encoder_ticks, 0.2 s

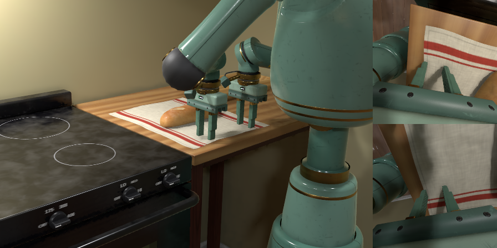R joints 8 7 -48 105 58 -131 17, 274 -45 20, 0 -1 -100, 99 -17 0, 34. L joints 33 31 -72 107 74 -108 3, 304 120 21, 0 1 -100, 99 -17 0, 34. Torso joints 534. Base. Camera -438 1175 472, 58 -75 -31, -79 -62 2
2140,2128,1506,3238,2705,554,2242,34,2420,2402,1228,3268,2887,823,2085,34,534,0,0,2048

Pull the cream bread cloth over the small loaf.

2143,2136,1500,3230,2693,589,2225,34,2417,2398,1228,3255,2876,836,2074,34,534,0,0,2048
